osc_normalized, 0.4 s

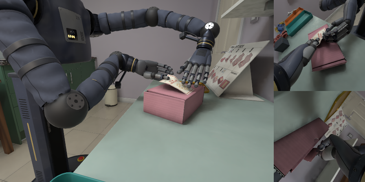R 487 33 910, 85 -51 -13, 47 84 -27, 0, tips 10 45 122, 20 48 122, 4 67 125, -13 65 121, -28 68 109. L 582 95 896, -10 16 -98, 28 95 12, 30, tips 55 -104 74, 27 -143 96, 4 -154 102, -17 -144 97, -40 -123 85. Base. Camera 496 -507 1011, -22 94 -27, 97 24 1

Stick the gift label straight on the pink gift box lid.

[-0.001, 0.000, -0.011, 0.000, 0.000, 0.000, 1.00, 0.000, 0.000, 0.000, 0.000, 0.000, 0.000, 0.000, 0.000, 0.000, 0.000, 0.000, 0.000, 0.000, 0.000, 0.000, -0.022, 0.008, -0.083, 0.000, 0.000, 0.000, 0.38, 0.000, 0.000, 0.000, 0.000, 0.000, 0.000, 0.000, 0.000, 0.000, 0.000, 0.000, 0.000, 0.000, 0.000, 0.000, 0.000, 0.000, 0.000]
